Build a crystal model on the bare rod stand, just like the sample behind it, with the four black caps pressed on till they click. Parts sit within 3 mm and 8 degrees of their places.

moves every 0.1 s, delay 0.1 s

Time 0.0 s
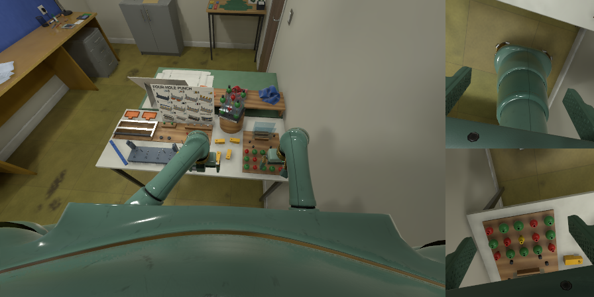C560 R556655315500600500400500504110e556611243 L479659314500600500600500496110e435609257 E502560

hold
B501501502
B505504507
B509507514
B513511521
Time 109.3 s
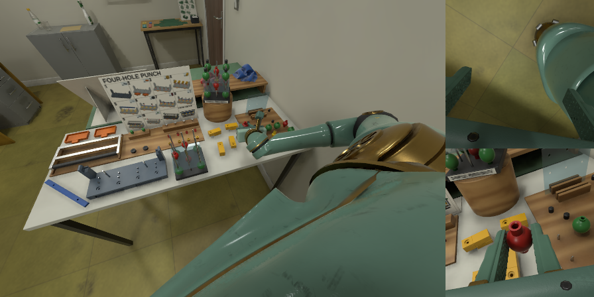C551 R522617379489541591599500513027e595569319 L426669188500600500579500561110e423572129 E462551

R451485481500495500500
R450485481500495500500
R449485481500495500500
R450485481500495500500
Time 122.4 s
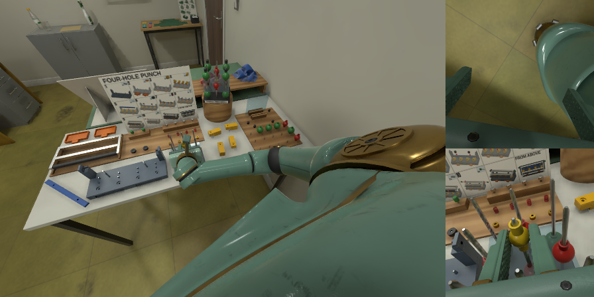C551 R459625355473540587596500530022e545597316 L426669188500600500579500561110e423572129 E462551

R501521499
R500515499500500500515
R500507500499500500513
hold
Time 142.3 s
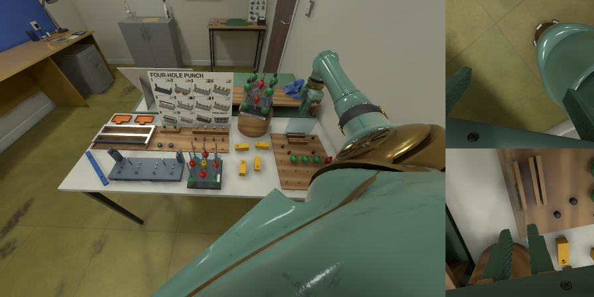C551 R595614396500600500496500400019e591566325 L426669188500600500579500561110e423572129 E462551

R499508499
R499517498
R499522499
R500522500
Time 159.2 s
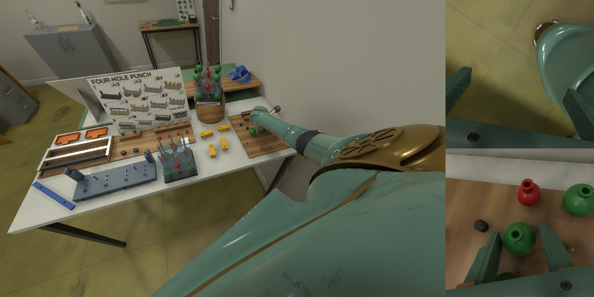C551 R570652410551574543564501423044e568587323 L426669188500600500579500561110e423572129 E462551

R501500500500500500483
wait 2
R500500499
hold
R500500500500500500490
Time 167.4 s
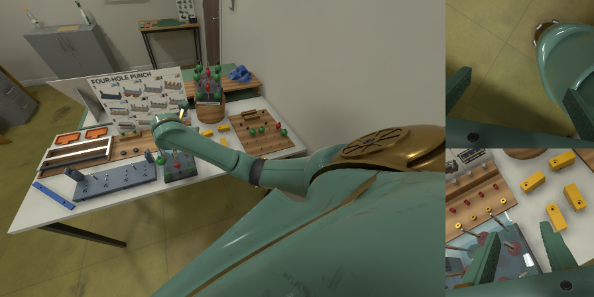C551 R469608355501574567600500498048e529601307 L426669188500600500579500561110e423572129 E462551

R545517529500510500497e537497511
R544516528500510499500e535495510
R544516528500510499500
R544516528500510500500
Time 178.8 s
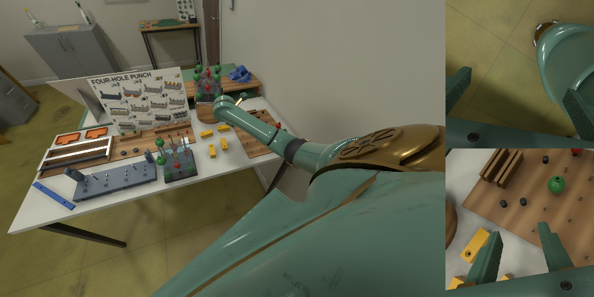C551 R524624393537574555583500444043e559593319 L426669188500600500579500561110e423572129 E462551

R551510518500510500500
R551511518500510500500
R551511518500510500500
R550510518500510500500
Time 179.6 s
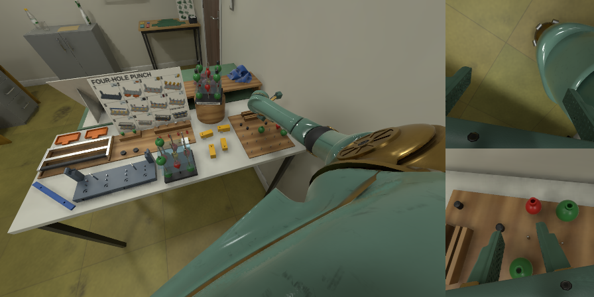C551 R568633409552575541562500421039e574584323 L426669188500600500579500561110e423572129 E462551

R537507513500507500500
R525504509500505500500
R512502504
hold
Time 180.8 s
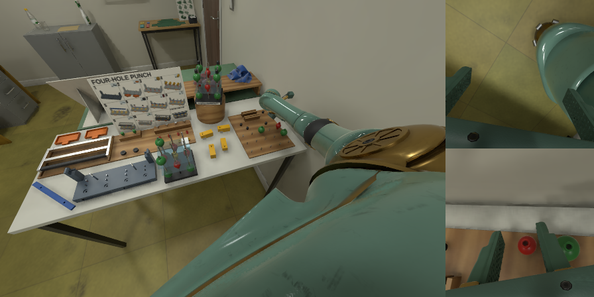C551 R583636414556574536554500416039e572580327 L426669188500600500579500561110e423572129 E462551

R500509499
R500519498
R500527498
R500530499
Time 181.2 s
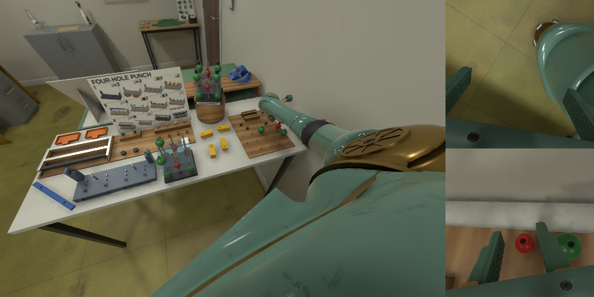C551 R583642414556575536554500416039e571581327 L426669188500600500579500561110e423572129 E462551

R500525499
R500516499
R500509499
R500504500
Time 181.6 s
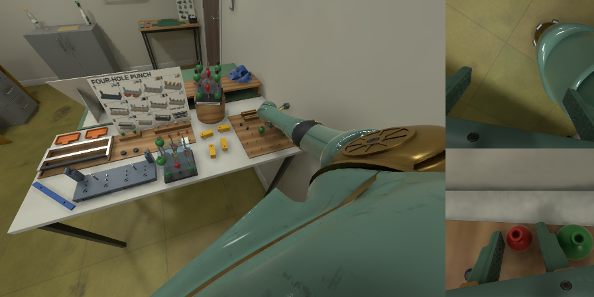C551 R583651413556574536554500416039e564582328 L426669188500600500579500561110e423572129 E462551

hold
hold
R500500499500500500482
hold
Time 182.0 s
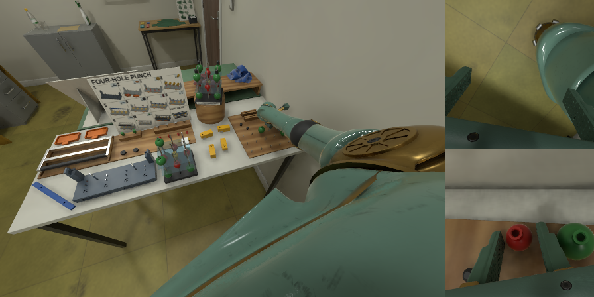C551 R583652414556575536554500416039e563582328 L426669188500600500579500561110e423572129 E462551

hold
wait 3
R500499500500500500490
R500497500
R500485500
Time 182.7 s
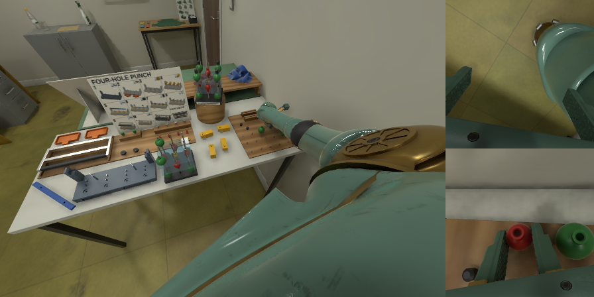C551 R583652413556574536554500416028e563582328 L426669188500600500579500561110e423572129 E462551

R499472499
R490462495500497500500
R479460490500494500500
R466469484500491500500
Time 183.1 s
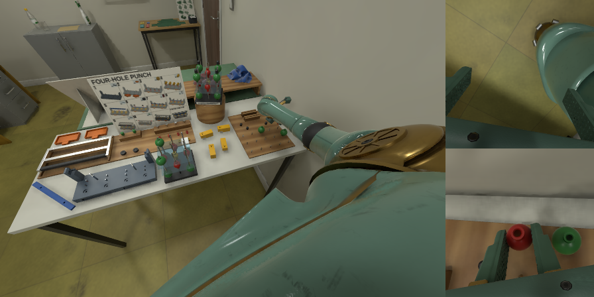C551 R579640412555574538557501418027e571582326 L426669188500600500579500561110e423572129 E462551

R457481480500489499500
R452487478500488499500
R451488478499488500500e500507494
R451489478499488500500
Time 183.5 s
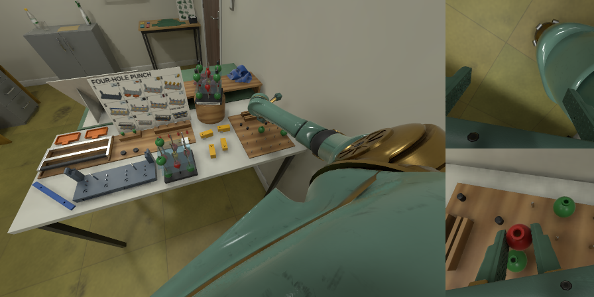C551 R561631404548574547570500428027e578585320 L426669188500600500579500561110e423572129 E462551

R451488478500487500500
R450488477500487500500
R450487476499487500500
R449487476499487500500
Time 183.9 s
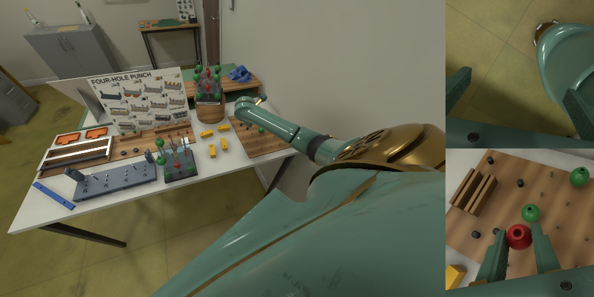C551 R540626394539574555582500443027e575588318 L426669188500600500579500561110e423572129 E462551

R449487476500487500500
R449486477500488501500
R450486478500488501500
R450487477500487500500
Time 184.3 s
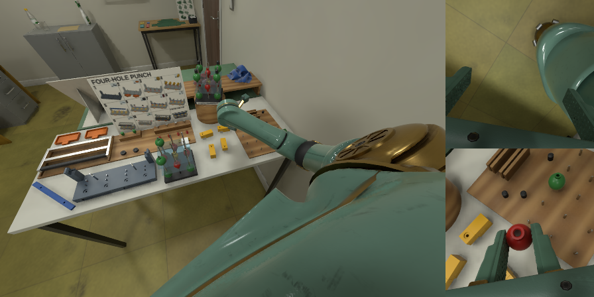C551 R518620384527574561591500459027e567593317 L426669188500600500579500561110e423572129 E462551

R450488476500487500500
R450488476500487500500
R450488476500487500500
R450488476500487500500
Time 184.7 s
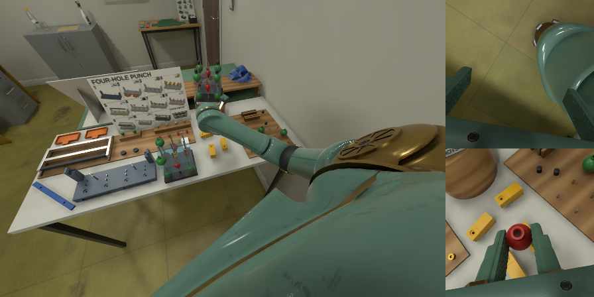C551 R496615374515574565597500477027e554597316 L426669188500600500579500561110e423572129 E462551

R450489476500487501500
R451489476500487501500
R450487476500487500500
R451487477500488500500
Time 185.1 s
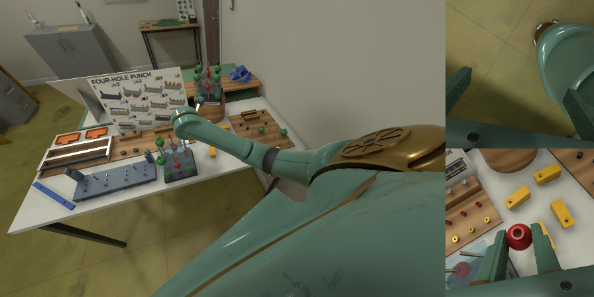C551 R475610364502574567600500497027e540598315 L426669188500600500579500561110e423572129 E462551

R452488476500487500500
R452489476500487501500
R454492478500488501500
R468503484500492501500
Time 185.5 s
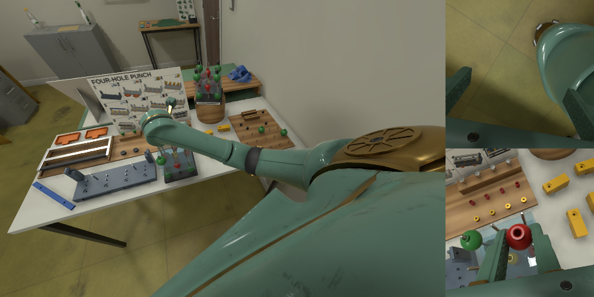C551 R454605354490574566599500515027e526596314 L426669188500600500579500561110e423572129 E462551

R484513491500495500500
R496511497
R500504500
hold
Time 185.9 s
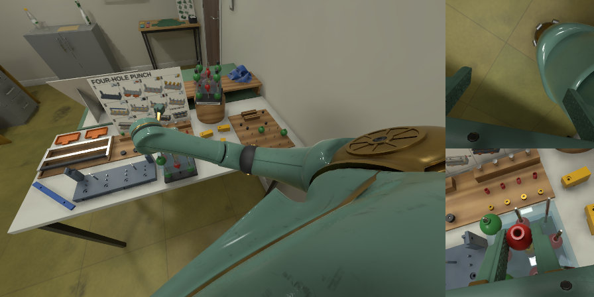C551 R447609351486574566598500521027e522594314 L426669188500600500579500561110e423572129 E462551

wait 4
R501499500
hold
hold
hold
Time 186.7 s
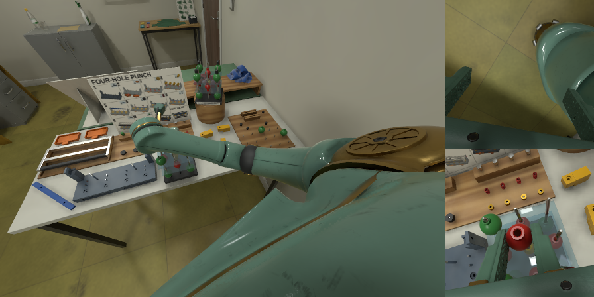C551 R447608351486574566598500521027e522594314 L426669188500600500579500561110e423572129 E462551

R501501500
R502503500
R502505499
R502505499
R501505500
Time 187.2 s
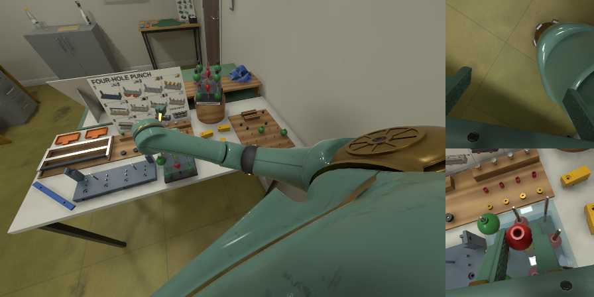C551 R448610351486574566598500521027e523594314 L426669188500600500579500561110e423572129 E462551

R500505500
R500505500
hold
R501501500
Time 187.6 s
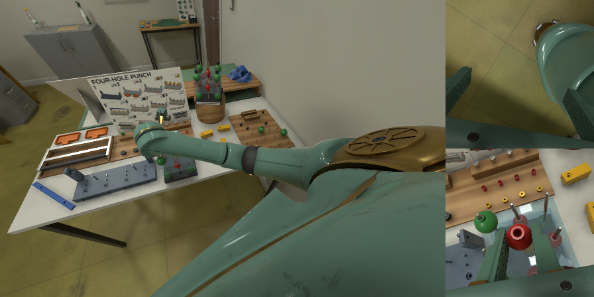C551 R448612351486574566598500521027e524595314 L426669188500600500579500561110e423572129 E462551

hold
hold
R499510500
R499520500
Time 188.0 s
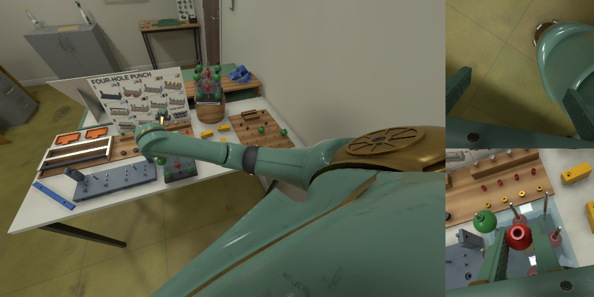C551 R448612351486574566598500521027e524595314 L426669188500600500579500561110e423572129 E462551

R500523500
R500521499
R500520499
R501514499499500500517
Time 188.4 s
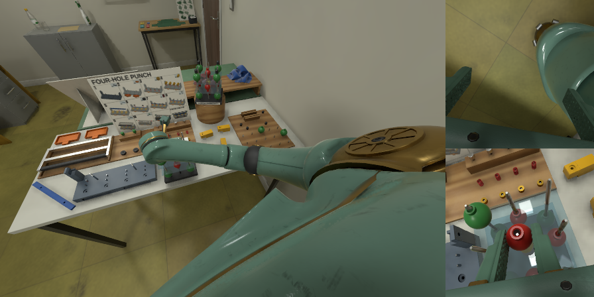C551 R447621351486574566598500521027e526595315 L426669188500600500579500561110e423572129 E462551

hold
R501502500
hold
hold
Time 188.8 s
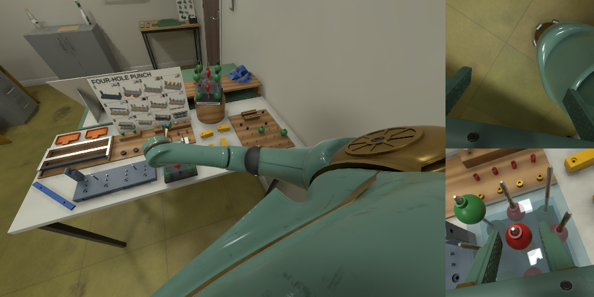C551 R448625351486574565598500521044e527595315 L426669188500600500579500561110e423572129 E462551

hold
R500484500e498497503
R501469500e495496503
R504458502500501500500e494496502
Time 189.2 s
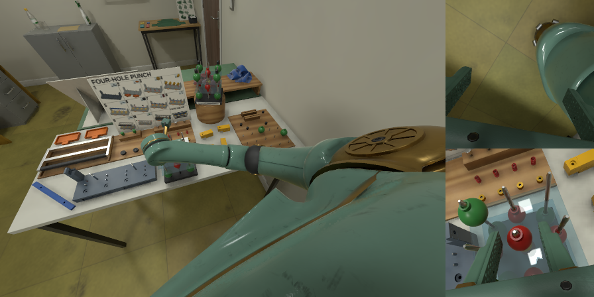C551 R448620351486574565598500521044e526595315 L426669188500600500579500561110e423572129 E462551

R511458506500502500500e496498500
R526476515500504500500
R541498522500506500500
R548510526500508500500
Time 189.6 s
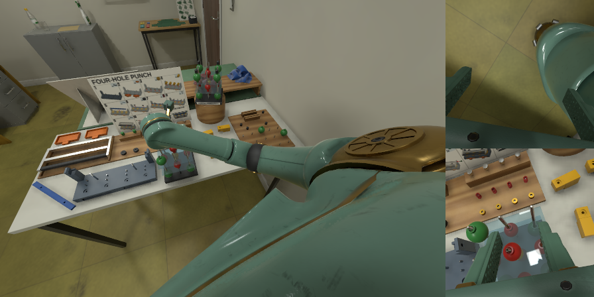C551 R456608355488574566598501518044e527594316 L426669188500600500579500561110e424572129 E462551

R548513526500508500500
R547513525500507500500
R547513524500507499500
R547513525500508499500
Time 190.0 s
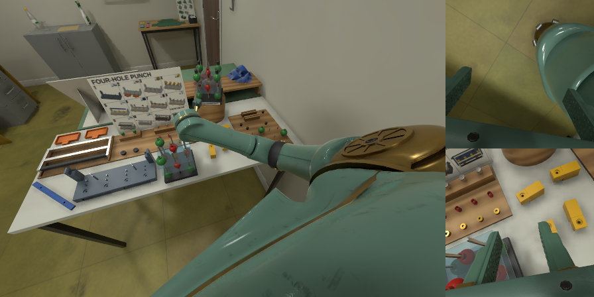C551 R476613366495574567600501507044e545595319 L426669188500600500579500561110e424572129 E462551

R547513525500507500500
R548513525500507500500
R548513524500507500500
R548513524500507500500
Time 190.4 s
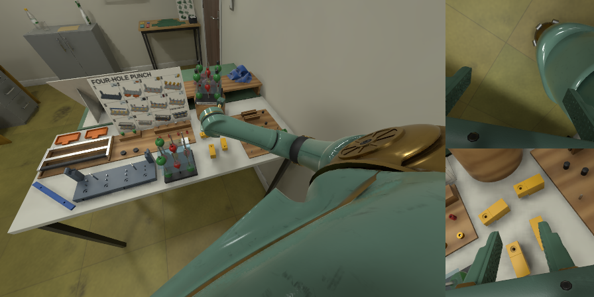C551 R497619376502575567600501496044e562591321 L426669188500600500579500561110e423572129 E462551

R548512524500507500500
R547513524500507500500
R547513523500507500500
R547513523500507499500
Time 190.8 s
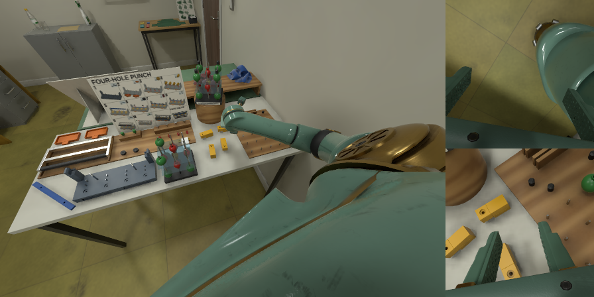C551 R517625387509575566599501486044e577585321 L426669188500600500579500561110e423572129 E462551

R547513524500507499500
R547513525500507500500
R547513524500507500500
R546512524501507500500
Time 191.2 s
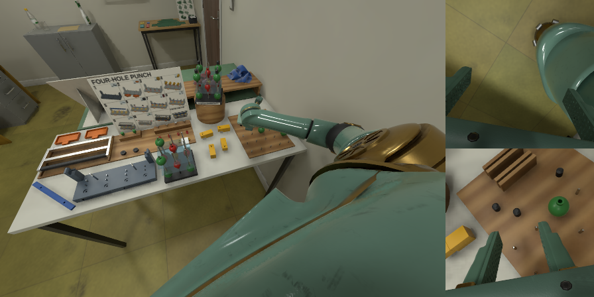C551 R538631397516575565597500475044e586578320 L426669188500600500579500561110e423572129 E462551

R544512522500507500500
R535510517500505500500
R523506512500503500500
R511503506500502500500
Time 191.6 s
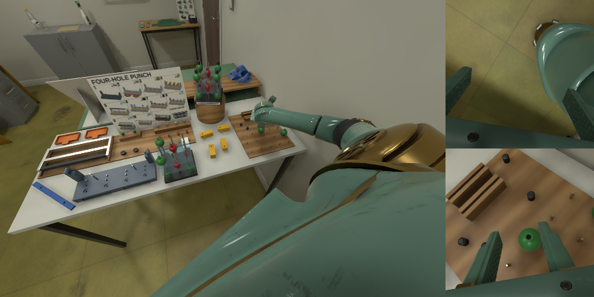C551 R554636406522574563594500467044e590574320 L426669188500600500579500561110e423572129 E462551

hold
R500500499
hold
R500501500
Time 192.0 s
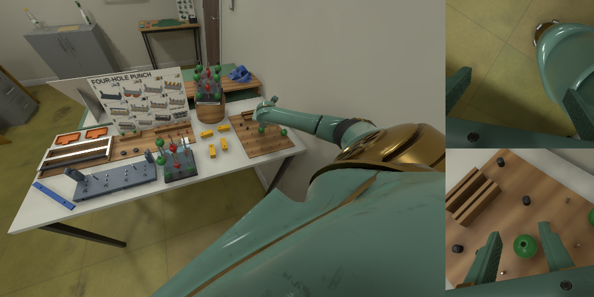C551 R556636407522575563594500466044e590574320 L426669188500600500579500561110e423572129 E462551

R499509499
R499518499
R500526499
R500529499
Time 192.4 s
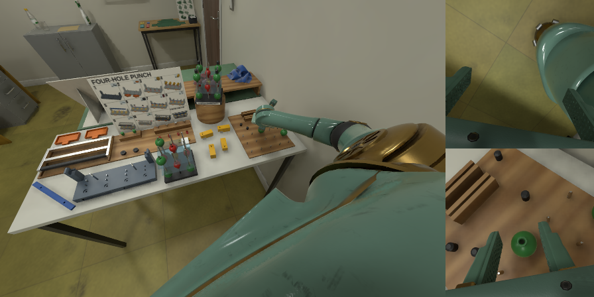C551 R556642407522575563594500466044e588576320 L426669188500600500579500561110e423572129 E462551

R500525499
R500517499
R500509499
R500504499
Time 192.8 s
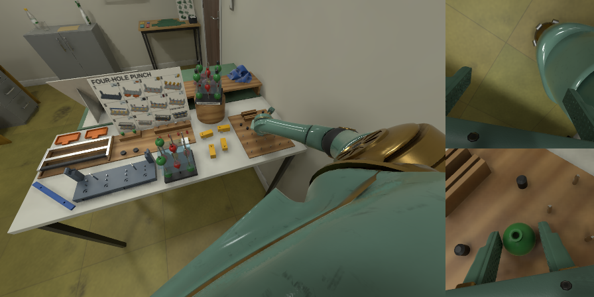C551 R556652406522575563594500466044e584581319 L426669188500600500579500561110e423572129 E462551

hold
hold
R500500500500500500483
hold
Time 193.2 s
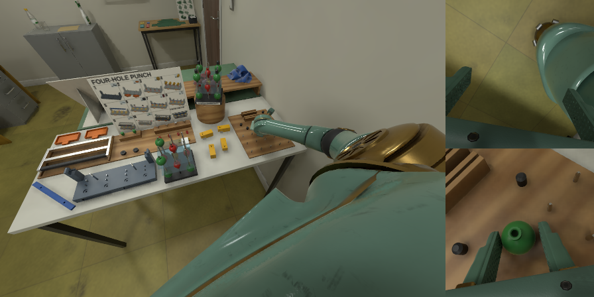C551 R556652406522575563594500466044e584582319 L426669188500600500579500561110e423572129 E462551

hold
hold
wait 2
R501486500
R499471499
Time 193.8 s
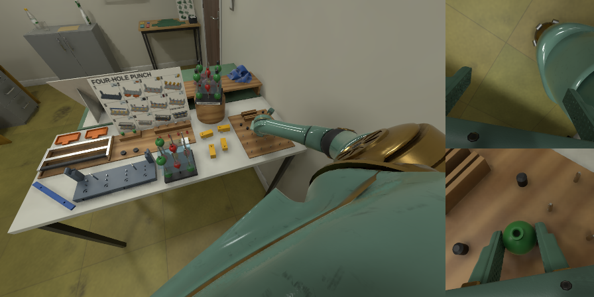C551 R556652406522574563594500466037e584582319 L426669188500600500579500561110e423572129 E462551

R492461496500498500500
R481459493500495500500
R468467489500492500500
R457477485500489500500
